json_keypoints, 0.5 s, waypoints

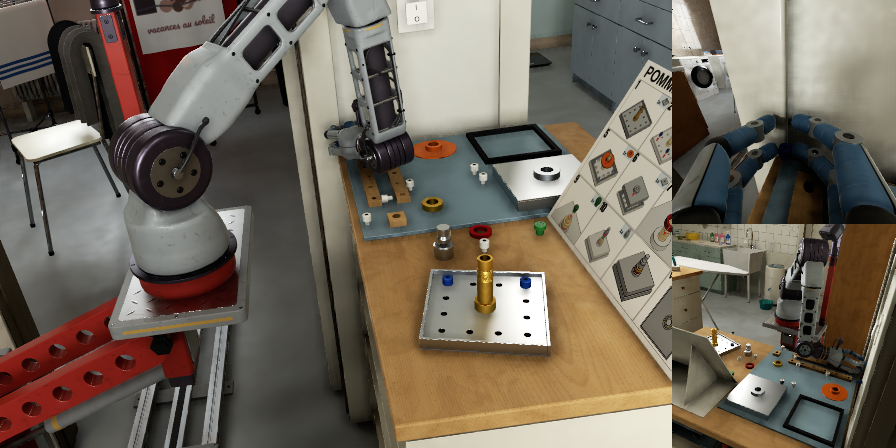R 588 455 45, -29 94 -20, 95 30 1, 17, tips 18 -16 146, 18 17 146, -18 17 146, -18 -15 146. Base. Camera 519 -952 600, 2 87 -48, 99 -8 -11
{"arm": {"points": [622.3, 342.5, 69.1, 570.0, 449.4, 44.9, 605.1, 460.3, 45.2], "thumb": [18.4, -16.1, 146.3], "index": [18.4, 16.7, 146.3], "middle": [-18.4, 16.6, 146.2], "ring": [-18.4, -15.0, 146.2]}, "base": [0.0, 0.0, 0.000]}

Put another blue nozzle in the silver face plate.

{"arm": {"points": [622.3, 342.5, 69.1, 576.9, 451.5, 44.9, 598.2, 458.1, 45.1], "thumb": [18.4, -8.2, 147.2], "index": [18.4, 9.3, 147.4], "middle": [-18.4, 17.0, 146.4], "ring": [-18.4, -13.5, 146.6]}, "base": [0.0, 0.1, 0.000]}
